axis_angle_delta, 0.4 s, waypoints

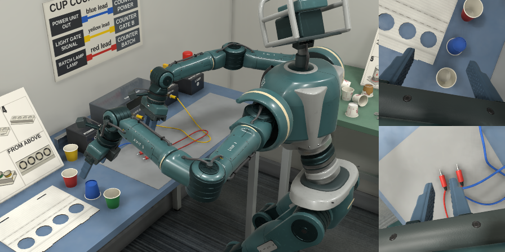R 469 232 98, 13 29 -95, 92 -40 0, 24. L 416 535 153, 49 8 -87, 16 -99 0, 80. Base. Camera -502 1324 940, 51 -71 -49, -82 -58 -2

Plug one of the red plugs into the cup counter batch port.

right position: 0.2 1.5 -6.0; rotation: 0.08 -0.03 1.00 3.9
left position: 0.0 0.0 0.0; rotation: -0.37 0.75 -0.55 0.1
base: 0.0 0.0 0.0
